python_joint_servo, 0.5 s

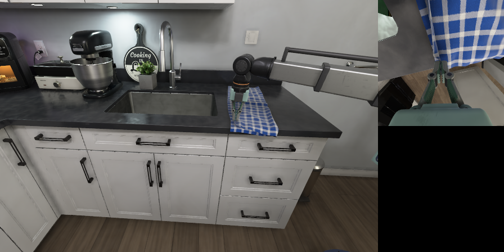R joints -63 93 126 126 -1 -93 77, 380 631 958, 2 -1 -100, -24 -97 0, 2. Torso joints 656. Base. Camera -341 804 1314, 87 5 -50, 6 -100 1
arm.servo_j([-1.097, 1.626, 0.126, 0.126, -0.023, -1.622, 1.339])
arm.gripper.move(0.002)
torso.move(0.656)
base.move(0.000, 0.000, 0.000)

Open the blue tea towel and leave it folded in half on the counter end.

arm.servo_j([-1.126, 1.630, 0.118, 0.118, -0.017, -1.625, 1.230])
arm.gripper.move(0.000)
